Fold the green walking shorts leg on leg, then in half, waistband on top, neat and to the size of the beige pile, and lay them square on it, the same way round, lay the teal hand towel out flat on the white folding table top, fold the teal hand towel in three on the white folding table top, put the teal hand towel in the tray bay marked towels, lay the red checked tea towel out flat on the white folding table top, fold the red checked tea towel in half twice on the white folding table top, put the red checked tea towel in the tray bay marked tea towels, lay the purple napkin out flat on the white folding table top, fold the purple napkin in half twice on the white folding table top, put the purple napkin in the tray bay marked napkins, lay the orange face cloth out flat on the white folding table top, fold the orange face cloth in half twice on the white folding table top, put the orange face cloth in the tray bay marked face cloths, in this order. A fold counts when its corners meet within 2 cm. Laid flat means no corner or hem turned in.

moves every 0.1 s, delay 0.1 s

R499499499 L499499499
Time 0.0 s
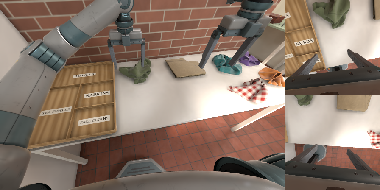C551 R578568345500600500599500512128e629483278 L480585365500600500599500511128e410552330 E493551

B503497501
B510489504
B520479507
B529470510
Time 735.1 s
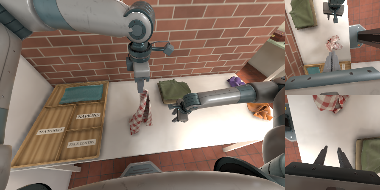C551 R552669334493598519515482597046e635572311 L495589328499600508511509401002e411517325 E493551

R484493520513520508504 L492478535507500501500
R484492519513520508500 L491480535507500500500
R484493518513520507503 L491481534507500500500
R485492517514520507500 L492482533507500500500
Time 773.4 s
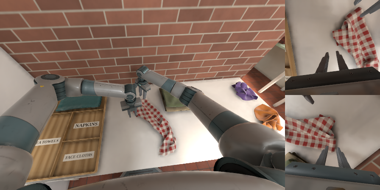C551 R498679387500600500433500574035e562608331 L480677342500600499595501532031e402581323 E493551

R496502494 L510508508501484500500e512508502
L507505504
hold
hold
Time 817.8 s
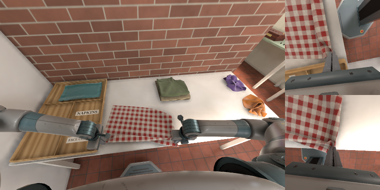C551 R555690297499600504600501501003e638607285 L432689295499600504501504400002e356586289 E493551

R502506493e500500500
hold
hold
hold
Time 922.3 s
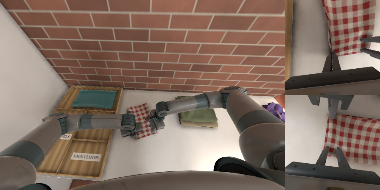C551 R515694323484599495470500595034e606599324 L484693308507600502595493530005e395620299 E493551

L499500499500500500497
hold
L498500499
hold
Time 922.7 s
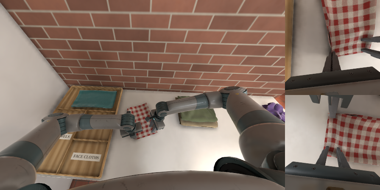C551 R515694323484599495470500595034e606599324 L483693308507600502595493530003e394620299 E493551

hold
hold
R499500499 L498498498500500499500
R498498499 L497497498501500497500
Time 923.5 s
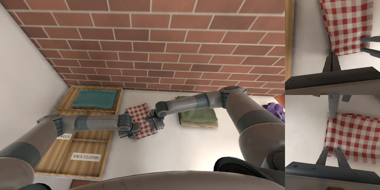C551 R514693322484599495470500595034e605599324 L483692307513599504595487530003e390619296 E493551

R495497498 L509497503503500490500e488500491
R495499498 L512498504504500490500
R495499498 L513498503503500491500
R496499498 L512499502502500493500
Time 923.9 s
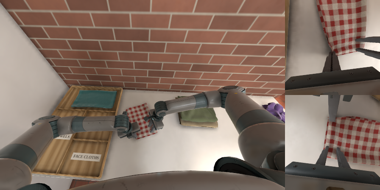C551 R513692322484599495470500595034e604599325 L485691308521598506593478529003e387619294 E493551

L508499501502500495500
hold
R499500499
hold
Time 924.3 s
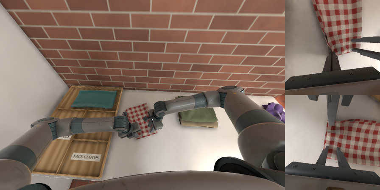C551 R512692322484599495470500595034e603599325 L488691309526596508592472529003e386620293 E493551

L500499499500500500500
hold
R500499499 L500500499
R501498499 L500502499501500496500
R501497498 L501505499502500492514
R502494498 L499505498503500490507
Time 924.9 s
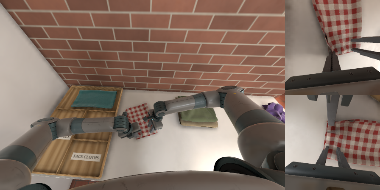C551 R512692322484599495470500595034e603599325 L488692309528596508591471529004e385620291 E493551

R502491498500500499505 L497503497503500490508
R506485499501500498500 L493499496502500495500
R509480499501500496500 L491495496501500500517
R514476497502500495500 L490491495499500506500
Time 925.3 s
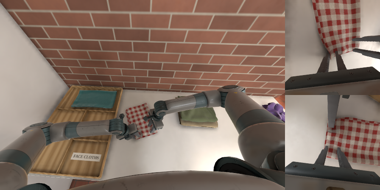C551 R513689321485599495470500595039e605597325 L487693308536593511588462528028e380621286 E493551

R516475496502500494500 L492489495497501509500
R514479495502500494500 L494487495497506511500
R511485496501500495504 L497487497498511510500e515484529
R507491496 L499486498500517509500
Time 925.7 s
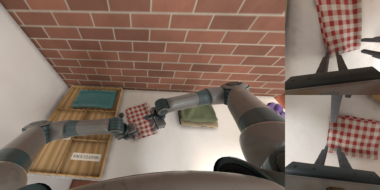C551 R517682321491600497470500595040e606594327 L484690307528596508592471526028e382618291 E493551

R506493497 L501486499500520508504
R505495497501500498500 L501486499500522508500
R504495496 L502485499500523507500
R504496497501500498500e498495504 L502485499500523507500
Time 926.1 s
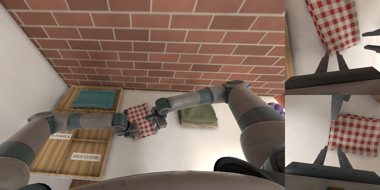C551 R519680320493600498470500595043e606593327 L484686307522598504597478509032e386613298 E493551

R503496497500500498503e498494504 L502485499500523507503
R503496498500500498500 L502487499500523507500
R503497498500500498496 L503489499500523507500
R502497498 L503492500500523507500
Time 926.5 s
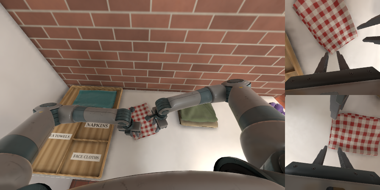C551 R520679319495600498470500595046e606591328 L485682307514599499598486484035e391608306 E493551

R502498498501500498500 L503494500501523506500
L503495501501523505500e518483518
R501498499 L503496500501523504503e515484516
R501498499 L503497500502523502500e513485514
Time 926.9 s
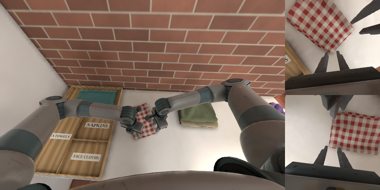C551 R521679319497600499470500595042e605591328 L486680307507600497590493457036e398602314 E493551

R502499498500500499500 L503497499502523502500
L503497499502524501500
R501499498 L503497500501524501500
R500498498501500499500 L504497500501524501500
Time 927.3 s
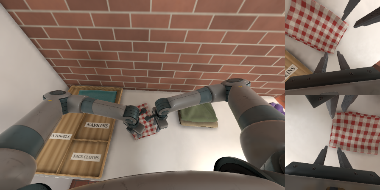C551 R522679319498600499470500595042e605591328 L487679307504600498577496436038e402597317 E493551

L504498500501524502503
L504498500502523502500
R500499499500500499500 L503499500502523501500
L504499500502523501500
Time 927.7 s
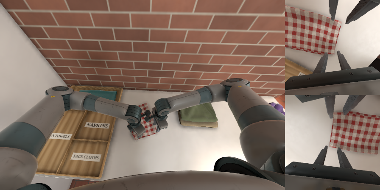C551 R522678319498600499470500595042e604591328 L488678308502600498560497420041e405595319 E493551

R500499499500500498500 L503498500501523501500
L502499499501520501500
L502499499501516501500
L501499499501511501500
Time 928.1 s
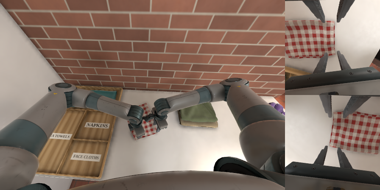C551 R522678319500600499470501595042e603591329 L490678308500600499537499407041e408592322 E493551

hold
hold
hold
hold
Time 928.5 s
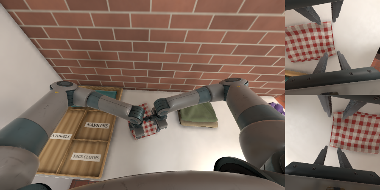C551 R522678319500600499470501595042e603591329 L490678308500600500530500405041e409591323 E493551

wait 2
R496498505501495500500
R492496511501491500500
R485494520500485500500
R480493526500481500500
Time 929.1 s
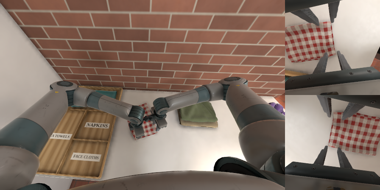C551 R520678321500600500465500594042e602590330 L490678308500600500530500405041e409591323 E493551

R477493530500478500500
R476494530500477500500
R475495530500476500500
R474496530501476500500
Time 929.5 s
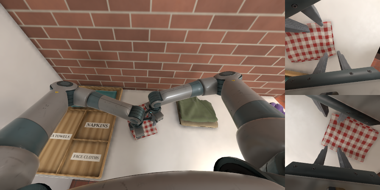C551 R514676330500600499444501583042e596586334 L490678308500600500530500405041e409591323 E493551

R474496530501476500500
R473497528501476500500
R473497525500476501500
R472498523500477501500
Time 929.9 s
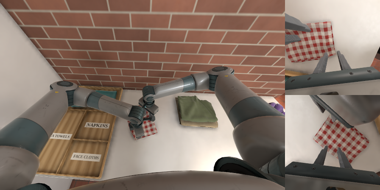C551 R505675340500600500422501563042e585582339 L490678308500600500530500405041e410591323 E493551

R471499521500477501500
R469500521501476500500
R469501520501476500500
R468502519501476500500e464495507
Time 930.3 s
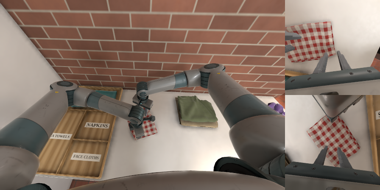C551 R497676346500600499410501544042e578581341 L490678308500600500530500405041e409591323 E493551

R468503517500476500500
R468504516500476500504
R469506515501477501500
R469508515501477501497
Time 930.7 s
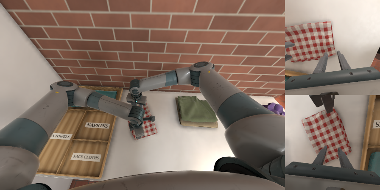C551 R487677352501600499402501519046e567580343 L490679308500600500530500405041e410591323 E493551

R468509513501477501500
R466510512500476500500
R465510511500476500500
R465510511501477500500
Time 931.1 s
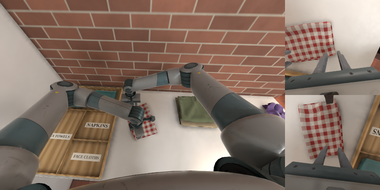C551 R477680356501600499400500494043e556581344 L490679308500600500530500405041e410591322 E493551

R469509509501480501500
R475507506501484501500
R484504504
R492502501501494500500
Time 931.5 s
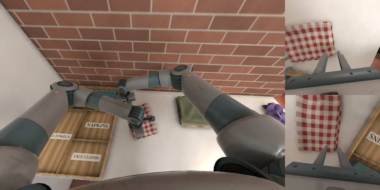C551 R468683359500600499404500473043e545584342 L490678307500600500530500405041e410591322 E493551

R497500500
hold
hold
hold
R498507500500500499503
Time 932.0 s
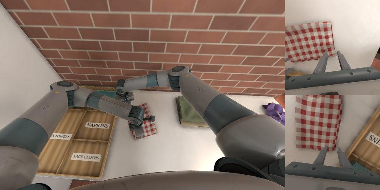C551 R466684360501600500405501469043e543584342 L490678308500600500530500405041e410591322 E493551

R497515501501501497496
R496522501502500494500e472512492
R496525501503500493500e468513490
R497524501502500494500
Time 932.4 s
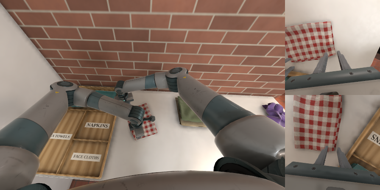C551 R465689360504600501405504470039e536587340 L490678308500600500530500405041e410591323 E493551

R498522501
R500517500
R500511499
R500506498
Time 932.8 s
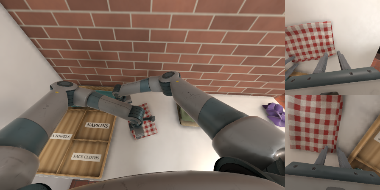C551 R464695361509600502405509470039e532590338 L490678308500600500530500405041e410591323 E493551

hold
hold
hold
R502506498500500500496
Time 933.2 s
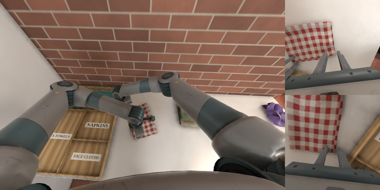C551 R464695361508600502405509470039e531590338 L490679308500600500530500405041e410591323 E493551

R503506498500500500491
R504506499
R504505499500500500494
R505505499
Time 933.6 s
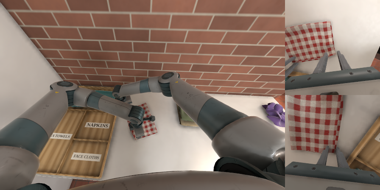C551 R464695361509600503405509470027e532590338 L490678308500600500530500405041e410591323 E493551

R505505499500500500493
R506505499
R505506498
hold
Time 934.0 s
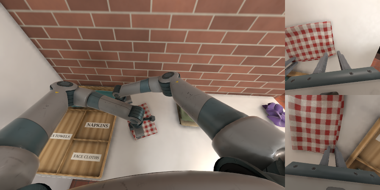C551 R465695361509600503405510470020e533590338 L490678308500600500530500405041e410591323 E493551

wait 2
R504506499499500501495
R505506499
hold
R505506498
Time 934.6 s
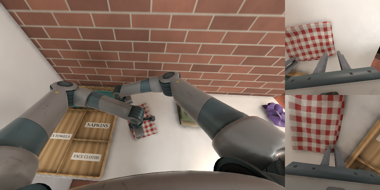C551 R465695361509600503405509470016e533590338 L490678308500600500530500405041e410591323 E493551

R505506498499500500494
hold
R505506498
hold
R505506498500501500493
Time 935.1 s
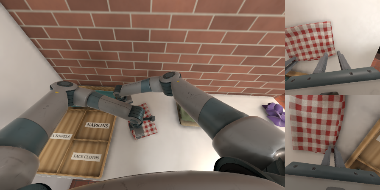C551 R466695361508600503405509469014e534590339 L490678308500600500530500405041e410591323 E493551

hold
R505506499500500500494
R505506499499500500494
R505507499499500500495
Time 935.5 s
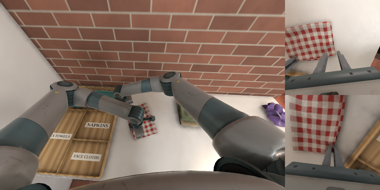C551 R466695361508600503405509470010e534590339 L490678308500600500530500405041e410591323 E493551

R504507499499500500495
R504507499500500500495
hold
hold
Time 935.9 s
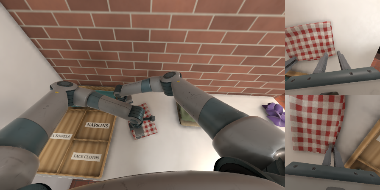C551 R466695362508600503405509470010e534590339 L490678308500600500530500405041e410591323 E493551

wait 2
R504504498
R503501498
R503496498499500500500
R503492498
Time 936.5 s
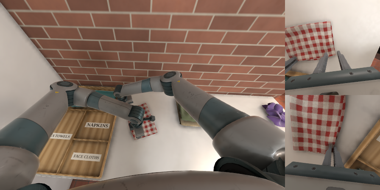C551 R466694361508600503405509470009e534590339 L490678308500600500530500405041e410591323 E493551

R503489498499500501500
R502487498
R503486500
R503488499500500501500
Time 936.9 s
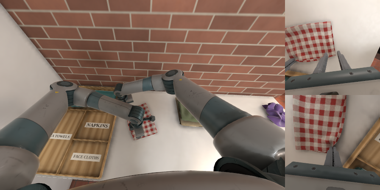C551 R467691361508600502405508470003e537587340 L490678307500600500530500405041e410591322 E493551

R503492499
hold
hold
hold
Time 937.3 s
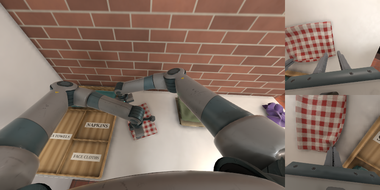C551 R468689361507600502405507470003e538586340 L490678308500600500530500405041e410591323 E493551

hold
R501497499 L500500499500495500504
R502496499 L499500499500491500500
R503494499 L498500499500485500497
R503493500 L496500499500481500500e493506495
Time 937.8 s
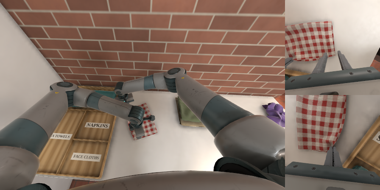C551 R468689361507600502405507470003e538586340 L490678307500600500535500406045e410592322 E493551

R504492500 L496500499500478500500e492507494
R505491499 L496500499500476500500e491508494
R506491499 L496500499500476500500
R506491499e505493503 L496500500500476500500
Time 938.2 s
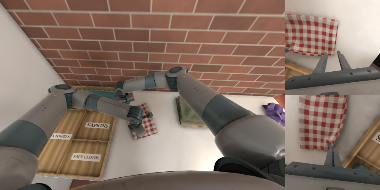C551 R469686361507600503405507470003e540585341 L489679308500600500556500417042e407594320 E493551

R506491499499500500500 L496500500500476500500
R506490499 L497500500500476500504
R507490499 L497500500500476500500
R507491500 L497500500501476500497
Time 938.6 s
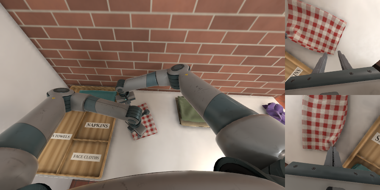C551 R471684361507600502405507470003e542582342 L487679308500600499575500434046e405597318 E493551

R508492500 L497500500501476500500
R507492500 L498500500500477500500
R507492500 L498500501500477500500
R507492500 L498500501500476500500
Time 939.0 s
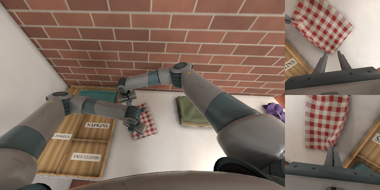C551 R473681361507600502405507470003e545580343 L486679308500600500591500459043e403602315 E493551

R508492500 L498502501500476499500e494509492
R508492500 L498503501500476499504
R509492500 L498505501500476499500
R509492500 L498506501500476499500
